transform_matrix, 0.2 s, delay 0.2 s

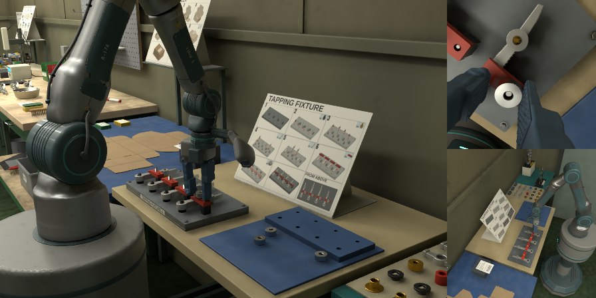R 408 42 66, 0 0 -100, 32 -95 -1, 35. Base. Camera -344 -984 560, 60 75 -28, 78 -63 -3
matrix: 0.949 0.316 -0.001 0.408 0.316 -0.949 0.005 0.042 0.000 -0.005 -1.000 0.066; gripper: 0.035
base: 0.000 0.000 0.000

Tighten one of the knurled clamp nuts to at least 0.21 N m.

matrix: 0.455 0.890 -0.006 0.418 0.890 -0.455 0.001 0.047 -0.002 -0.006 -1.000 0.068
